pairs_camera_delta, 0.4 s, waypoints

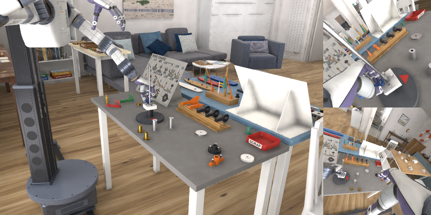R -215 -324 1076, -1 87 49, 100 -2 4, 96, tips 15 -12 123, 21 106 124, 4 106 125, -13 107 122, -28 104 102. L -74 -42 1490, 6 95 29, -93 16 -32, 15, tips 15 -29 125, 21 -59 127, 5 -59 125, -13 -55 122, -28 -54 109. Base. Camera 598, 0 -93 -36

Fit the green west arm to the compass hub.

R: position x=+0 y=-1 z=+1 rotation rx=-0.2 ry=+0.0 rz=+0.2 | L: position x=+0 y=+1 z=+0 grip=+15 thumb thumb_x=+0 thumb_y=+5 thumb_z=+0 index index_x=+0 index_y=-10 index_z=-1 middle middle_x=+0 middle_y=-10 middle_z=+0 ring ring_x=+0 ring_y=-14 ring_z=-1 little little_x=+0 little_y=-15 little_z=+0 | base forward=+0 left=-1 turn_left=+0.0
